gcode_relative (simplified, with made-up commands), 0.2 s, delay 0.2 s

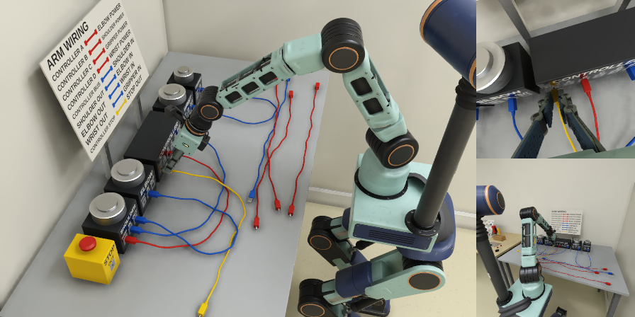R 628 100 59, 49 0 -87, 0 -100 0, 13. Base. Camera 188 1059 1055, 17 -71 -68, -97 -24 0

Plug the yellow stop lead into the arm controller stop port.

G91 G1 X2.3 Y0.3 Z-0.1 A0.0 B0.0 C0.0 S0.0
